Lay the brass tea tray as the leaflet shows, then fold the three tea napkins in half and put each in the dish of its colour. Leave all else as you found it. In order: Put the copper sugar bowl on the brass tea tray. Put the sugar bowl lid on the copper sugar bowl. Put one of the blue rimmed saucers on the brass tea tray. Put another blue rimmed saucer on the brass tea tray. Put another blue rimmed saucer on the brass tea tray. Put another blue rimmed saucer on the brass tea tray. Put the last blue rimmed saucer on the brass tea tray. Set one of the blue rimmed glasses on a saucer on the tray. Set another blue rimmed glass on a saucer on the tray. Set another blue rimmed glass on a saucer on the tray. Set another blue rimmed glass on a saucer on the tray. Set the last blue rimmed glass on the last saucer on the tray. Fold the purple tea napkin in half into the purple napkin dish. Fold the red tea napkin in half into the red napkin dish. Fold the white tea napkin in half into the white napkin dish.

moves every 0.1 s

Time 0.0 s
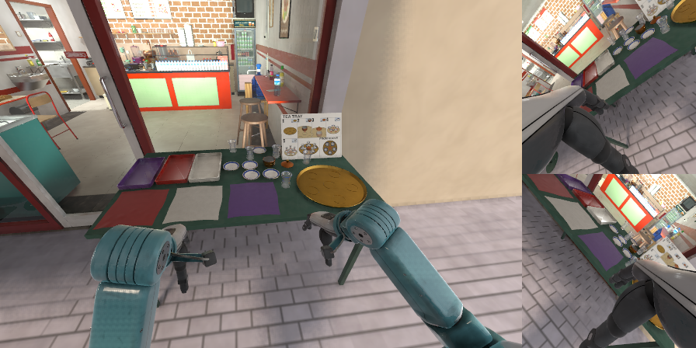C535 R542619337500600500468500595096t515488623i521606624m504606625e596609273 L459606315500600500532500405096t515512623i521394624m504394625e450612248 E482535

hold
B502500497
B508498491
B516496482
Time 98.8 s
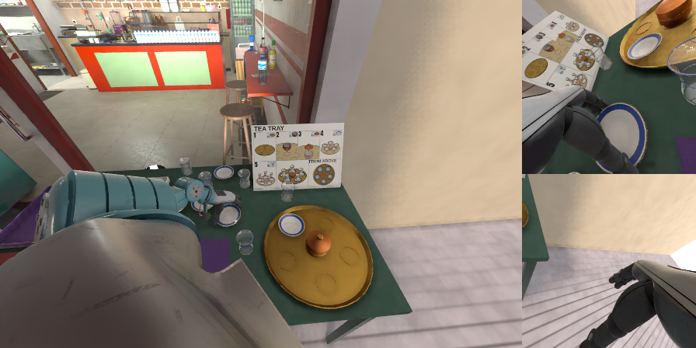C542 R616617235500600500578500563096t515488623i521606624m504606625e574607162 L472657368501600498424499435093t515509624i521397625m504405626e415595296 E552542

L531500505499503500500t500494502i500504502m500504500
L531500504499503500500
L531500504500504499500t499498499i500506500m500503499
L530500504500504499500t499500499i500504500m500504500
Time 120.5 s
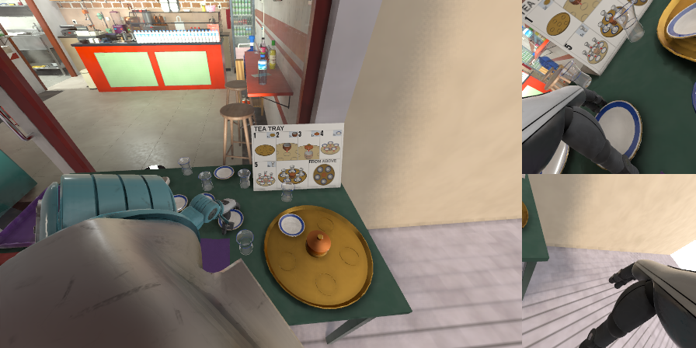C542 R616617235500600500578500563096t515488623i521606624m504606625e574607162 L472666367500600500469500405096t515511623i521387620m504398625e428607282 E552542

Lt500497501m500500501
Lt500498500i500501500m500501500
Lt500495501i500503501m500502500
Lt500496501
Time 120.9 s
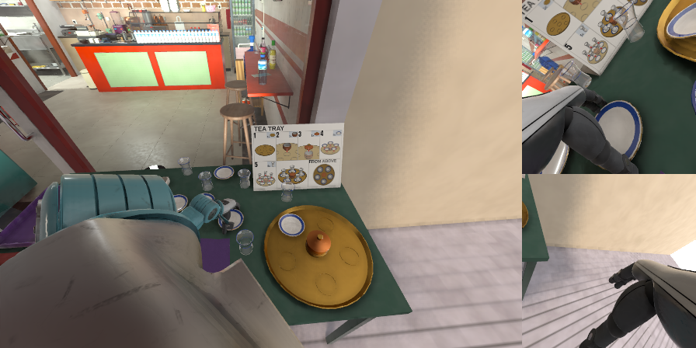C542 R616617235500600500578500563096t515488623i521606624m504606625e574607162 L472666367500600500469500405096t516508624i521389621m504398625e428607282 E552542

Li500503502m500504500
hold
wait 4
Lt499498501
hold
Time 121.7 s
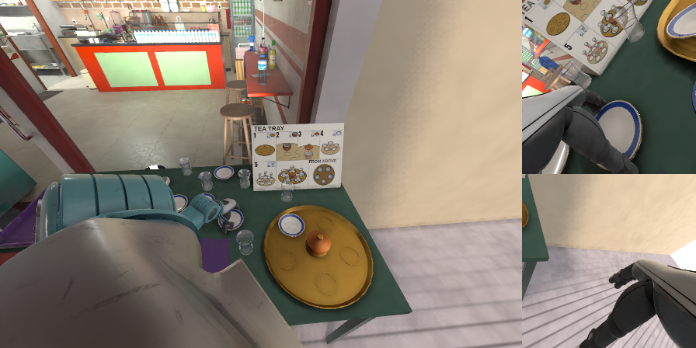C542 R616617235500600500578500563096t515488623i521606624m504606625e574607162 L472666367500600500469500405096t515509624i521391622m504399625e428607282 E552542

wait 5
Lt500498500m500501500
Lt499500500m500501500
Lt500501500i500499499m500499500
Lt500501500i500498499m500498500
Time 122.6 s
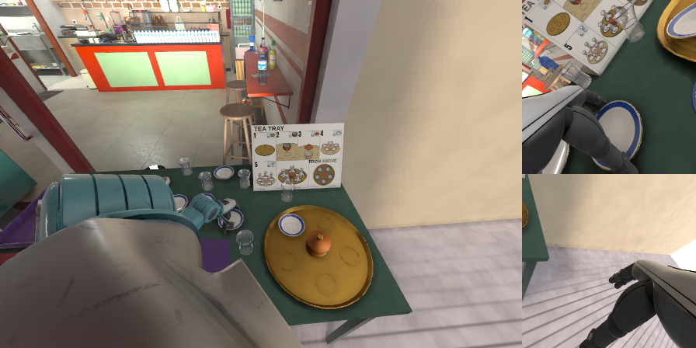C542 R616617235500600500578500563096t515488623i521606624m504606625e574607162 L472666367500600500469500405096t515510624i521391622m504399625e428607282 E552542

Lt500502499i500497498m500497500
Lt500503499i500496498m500497500
Lt500508496i500494496m500489497
Li500496498m500491497
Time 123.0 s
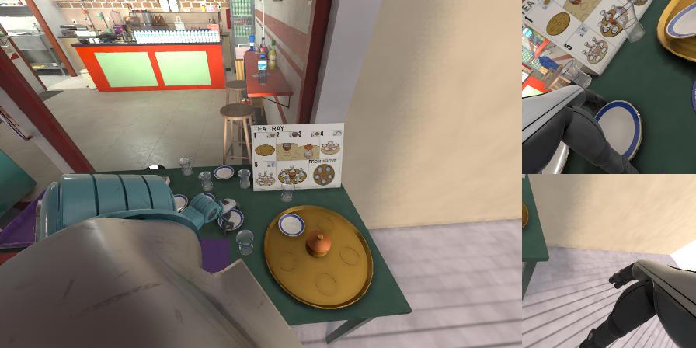C542 R616617235500600500578500563096t515488623i521606624m504606625e574607162 L472666367500600500469500405096t515513622i522386620m504394625e428607282 E552542

Li500499499
Lt500502499i500502502
Li500504503
Lm501500500
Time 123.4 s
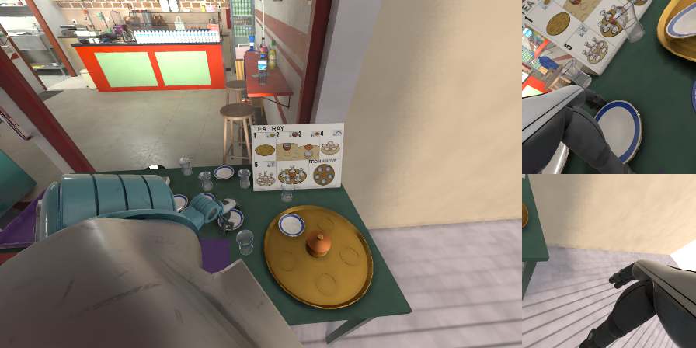C542 R616617235500600500578500563096t515488623i521606624m504606625e574607162 L472666367500600500469500405096t515518620i521386620m504387622e428607282 E552542

hold
hold
L500496500t500499500i500501500m500501500
L500492500t500498501i500502501m500503501
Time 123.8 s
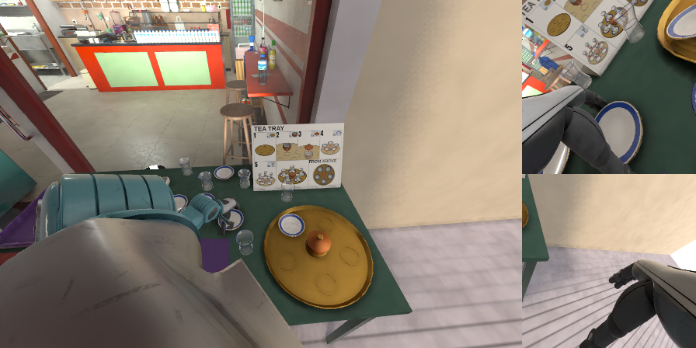C542 R616617235500600500578500563096t515488623i521606624m504606625e574607162 L472665367500600500469500405096t515518620i521389621m504388622e428607282 E552542

L500488500t500496501i500505501m500502500
L500487501t500498501i500503502m500502501
L501486503499500500500t500496502i500505502m500504502
L502488505498500501500t500495503i500505503m500506503
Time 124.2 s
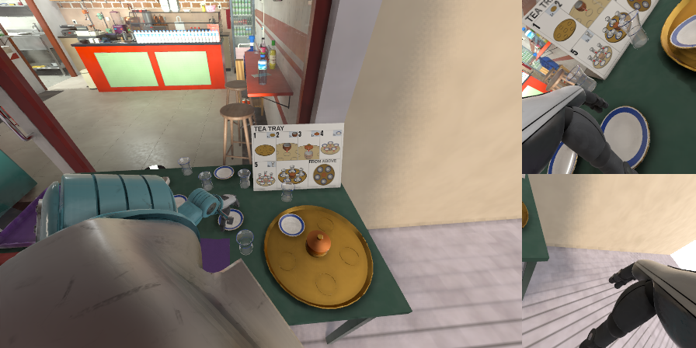C542 R616617235500600500578500563096t515488623i521606624m504606625e574607162 L472660368500600499469499405096t515515622i521393624m504391624e427606283 E552542

L503491510497500501500t500490503i500510502m500511502
L504496514496500501500t500490502i500509501m500511501
L505499515495500502500t500491501i500510500m500511500
L506499514495500502500t500493500i500511500m500512500
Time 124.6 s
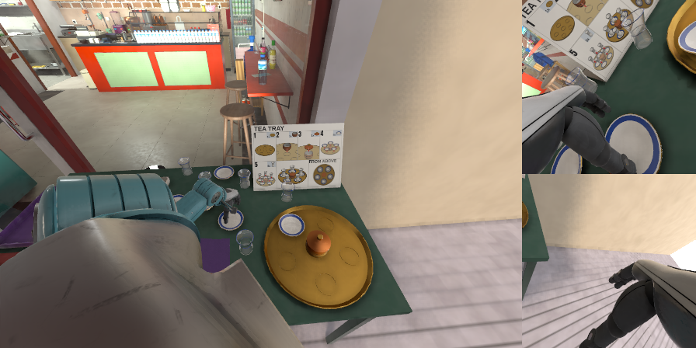C542 R616617235500600500578500563096t515488623i521606624m504606625e574607162 L474658373498600493469493405083t515503624i521406625m504404625e428606291 E552542

L505499513495500502500t500490500i500513500m500512500
L504500512496500501500t500488500i500513500m500512500
L503500510497500501500t500488500i500512500m500512500
L503499507498500501500t500488500i500512500m500512500
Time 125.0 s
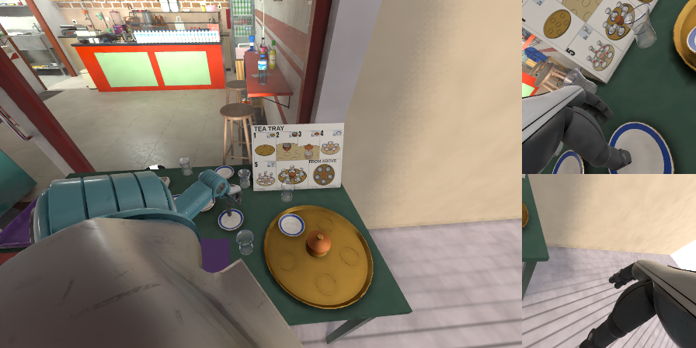C542 R616617235500600500578500563096t515488623i521606624m504606625e574607162 L475658378496599488469487406055t515490624i521421625m505419625e430606299 E552542

L502499504t500489500i500512500m500512500
Lt500490500i500505500m500510500
Lt500490500i500505500m500505500
Lt500501500i500501500m499500500
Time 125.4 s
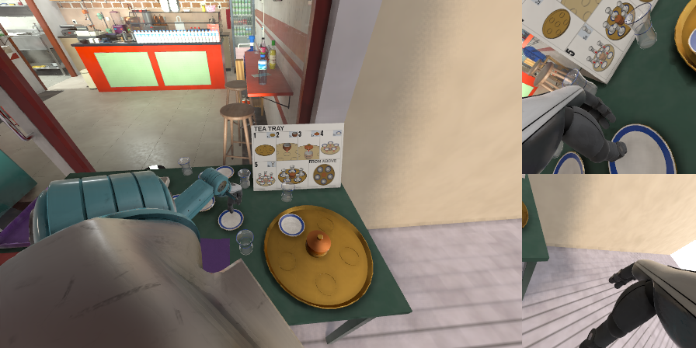C542 R616617235500600500578500563096t515488623i521606624m504606625e574607162 L475658378496599487469486406033t515478624i521430625m505430625e431606301 E552542

Lt501496499i500507499m500502499
Lt500497500i500501500m500501500
L500503500i500502500
L500506500t500500501i500498501
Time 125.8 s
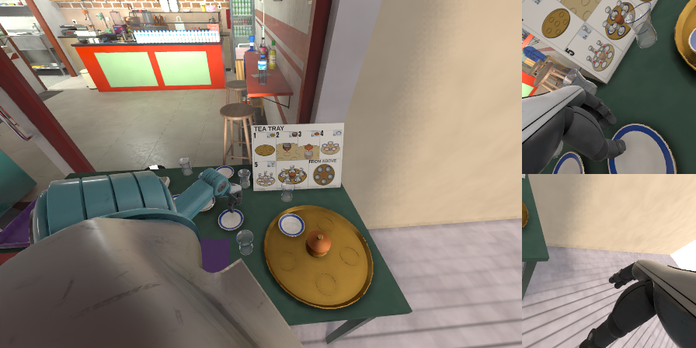C542 R616617235500600500578500563096t515488623i521606624m504606625e574607162 L475659378496599487469486406029t515476624i521433625m504431625e431606300 E552542

L500509500t500499500i499500500
L500511500i500499500
L500511500
L500510500
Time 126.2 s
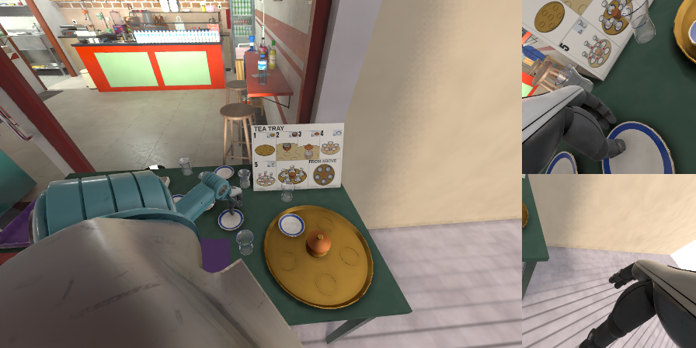C542 R616617235500600500578500563096t515488623i521606624m504606625e574607162 L475663378496599487469486406029t515475624i521432625m504431625e432606300 E552542

L500509500
L500507500
hold
L500501500
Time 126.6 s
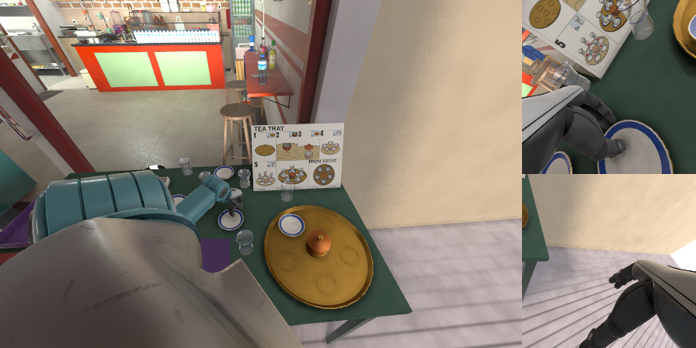C542 R616617235500600500578500563096t515488623i521606624m504606625e574607162 L475665378496599487469486406029t515475624i521432625m504431625e433607300 E552542

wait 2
L500501500
Lt500497500i500502500m500502500
Lt500495500i500505500m500505500
hold
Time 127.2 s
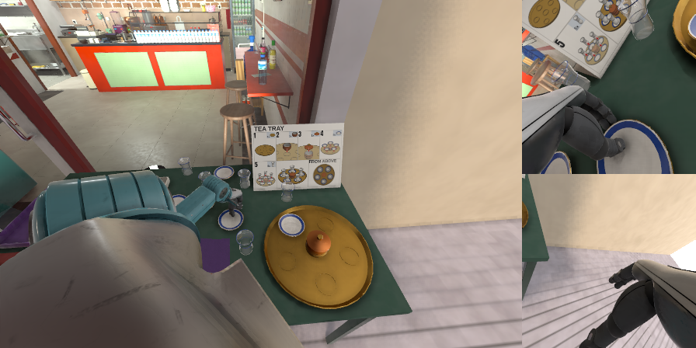C542 R616617235500600500578500563096t515488623i521606624m504606625e574607162 L475666378496599487469486406025t515473624i521433625m504433625e433607300 E552542

Lt500496500i500505500m500505500
Lt500496500i500505500m500505500
Lt500496500i500505500m500505500
Lt500496500i500505500m500505500
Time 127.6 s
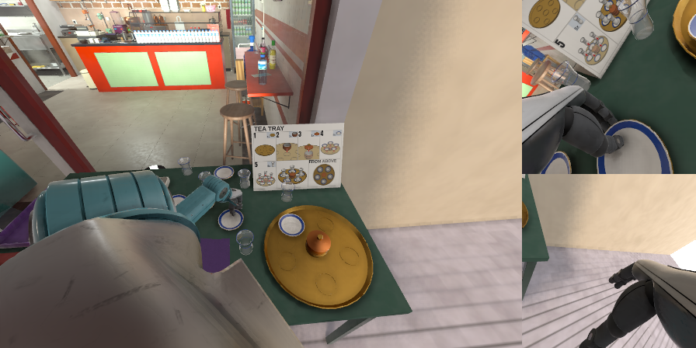C542 R616617235500600500578500563096t515488623i521606624m504606625e574607162 L475665378496599487469486406015t516469624i521439625m504439625e433607300 E552542

Lt500495500i500505500m500505500
Lt500495500i500500499m500505500
Lt499500500m500505500
Lt500495498i500505498m500501499
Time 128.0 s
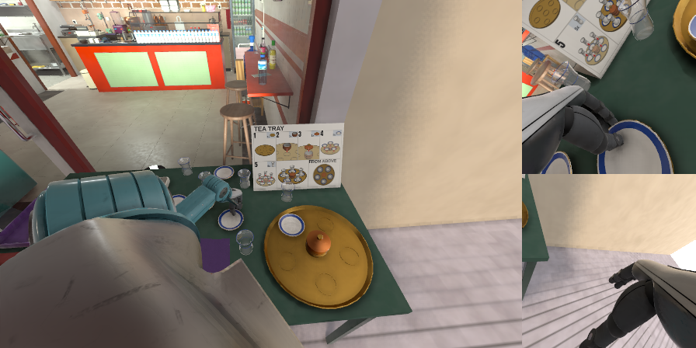C542 R616617235500600500578500563096t515488623i521606624m504606625e574607162 L475665378496599487469486406011t515467625i521440625m504443626e433607300 E552542

Lt500489497i499510498m500502498
Lt501483495i499513497m500503498
Lt501483494i499512496m500505497
L499501501i499513496
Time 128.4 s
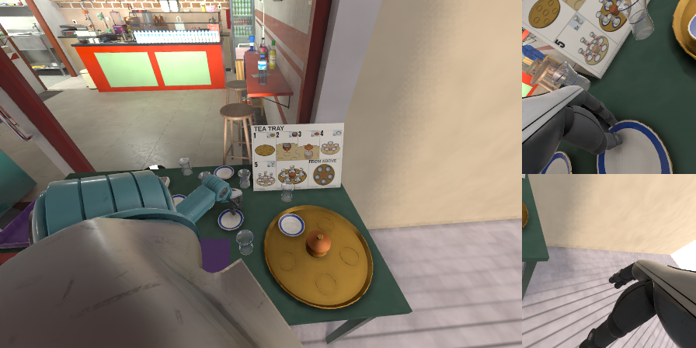C542 R616617235500600500578500563096t515488623i521606624m504606625e574607162 L475665378496599487469486406008t515465624i521442626m504443625e433607300 E552542

hold
Lt502485495
hold
Lt502482494i499514494m500506497
L500501500i499515494
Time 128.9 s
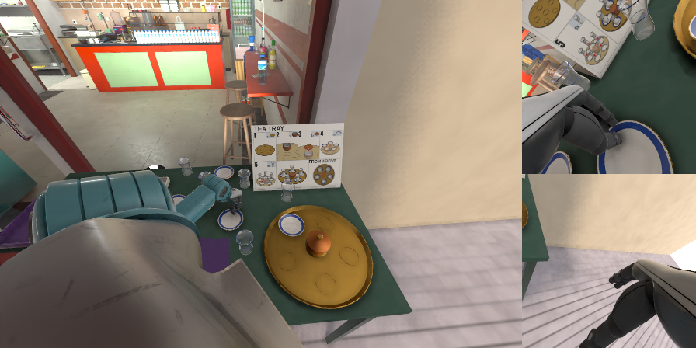C542 R616617235500600500578500563096t515488623i521606624m504606625e574607162 L475665378495599486470486406006t515465624i521443626m504444625e433607300 E552542

L499500500t502481493
L499500500m501506497
L499499500
L499499500
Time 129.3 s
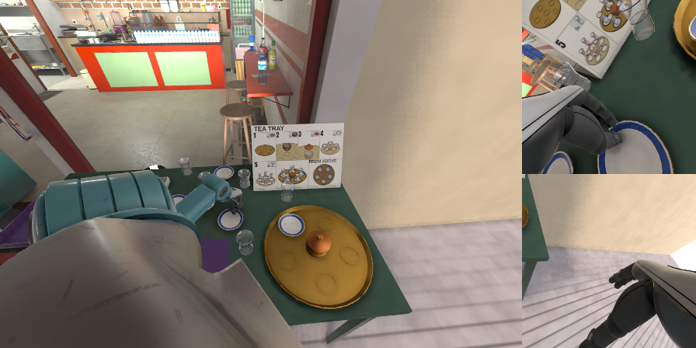C542 R616617235500600500578500563096t515488623i521606624m504606625e574607162 L475665378495599486470486406005t515464624i521444626m504444625e433607300 E552542

L499498500
L500498500
L500498500
L500497501
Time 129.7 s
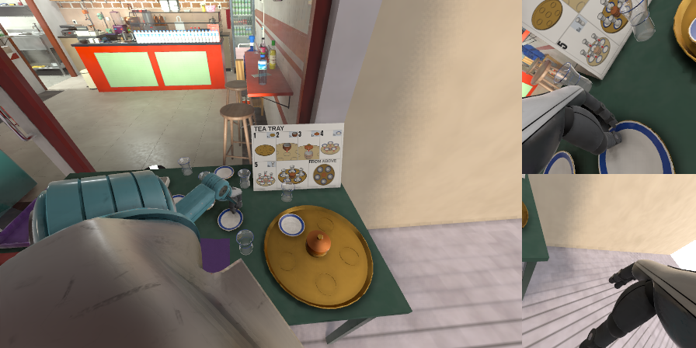C542 R616617235500600500578500563096t515488623i521606624m504606625e574607162 L475663378495599486470486406004t515464624i521445625m505445625e433607300 E552542

L500497501
L500497501
L500498500
L500498500
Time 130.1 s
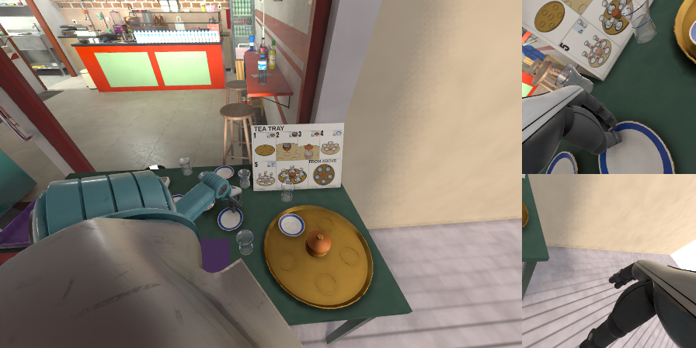C542 R616617235500600500578500563096t515488623i521606624m504606625e574607162 L475662378495599487469486406002t515463624i521446625m505446624e432606300 E552542

hold
hold
hold
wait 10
L499499501
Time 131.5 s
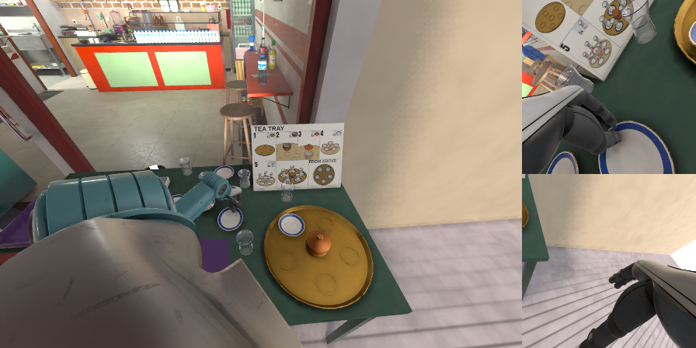C542 R616617235500600500578500563096t515488623i521606624m504606625e574607162 L475662378495599487469486406002t515463623i521446625m505446624e432606300 E552542

L499498501
L500497500
L500496500
L500496500
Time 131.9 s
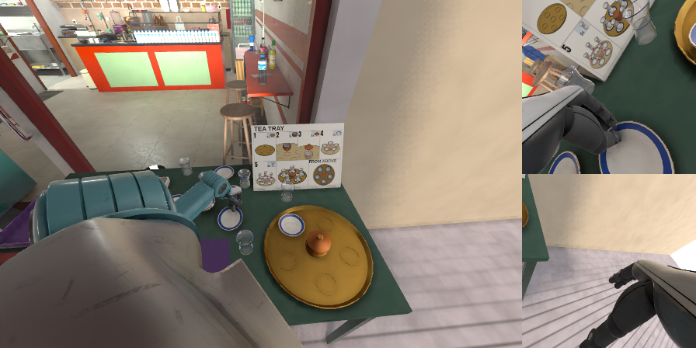C542 R616617235500600500578500563096t515488623i521606624m504606625e574607162 L475661378495599487469486406001t515462623i521447625m505446624e432606300 E552542

L500496500
L500496500
L500496500
L500497500
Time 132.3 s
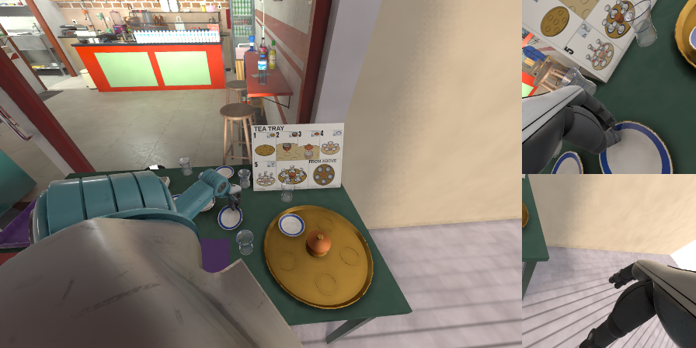C542 R616617235500600500578500563096t515488623i521606624m504606625e574607162 L475659378496599487469486406000t515462623i521448624m505446624e431606300 E552542

L500497501
hold
hold
hold
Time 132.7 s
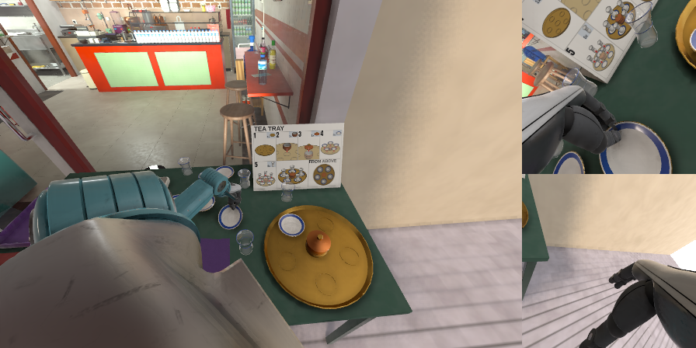C542 R616617235500600500578500563096t515488623i521606624m504606625e574607162 L475658378496599487469486406000t515461623i521448624m505447624e431606301 E552542

L500498499t502486495i499508497
L500495498t502487496
L499493497i499507497m500503499
L498492496t502488496
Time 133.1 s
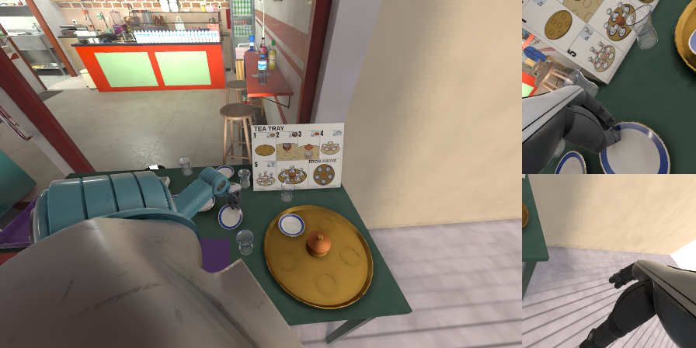C542 R616617235500600500578500563096t515488623i521606624m504606625e574607162 L475656378496599487469486406000t515461623i521448624m505447624e430605300 E552542

L498490496
L499489496m500503499
L499488495
L498489494499500500500
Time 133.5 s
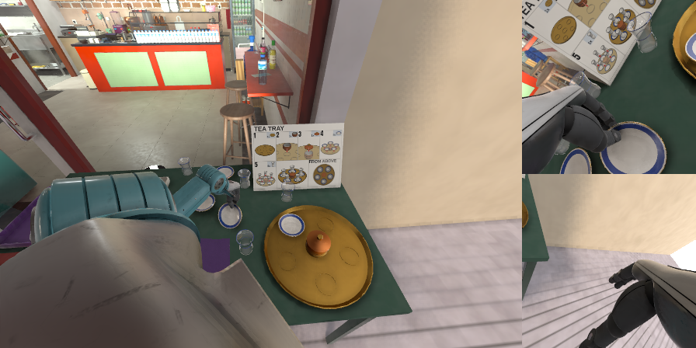C542 R616617235500600500578500563096t515488623i521606624m504606625e574607162 L474652376496599487469486406000t515461624i520448624m504447624e429605299 E552542

L498489494i500506498
L498489495
L499490496
L499492496
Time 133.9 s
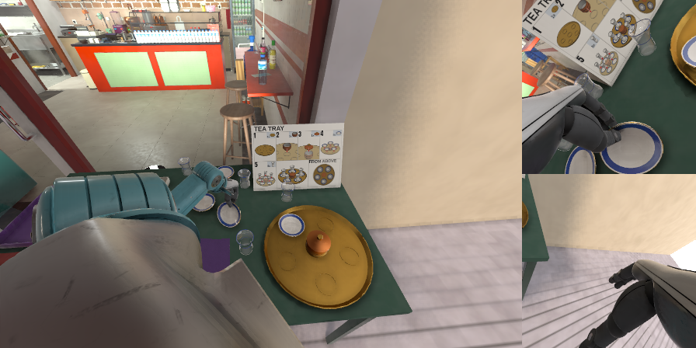C542 R616617235500600500578500563096t515488623i521606624m504606625e574607162 L474648374496599486469486406000t516461624i521448624m504448624e427604298 E552542

L499494497
L498495498
L499497499
hold
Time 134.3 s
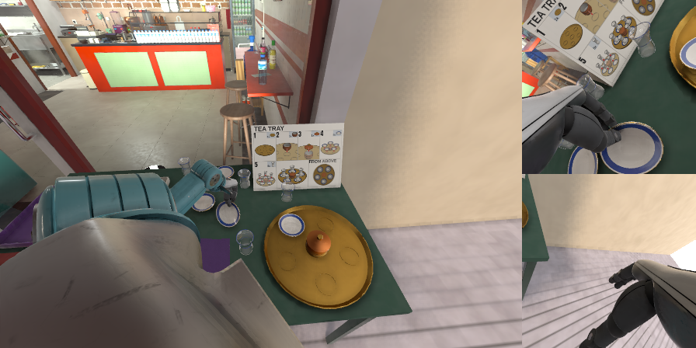C542 R616617235500600500578500563096t515488623i521606624m504606625e574607162 L473646373496599486469486406000t516461624i521448624m504448624e426603298 E552542

hold
L504498499500501500500
L507497499500502500500
L511496499500504500500
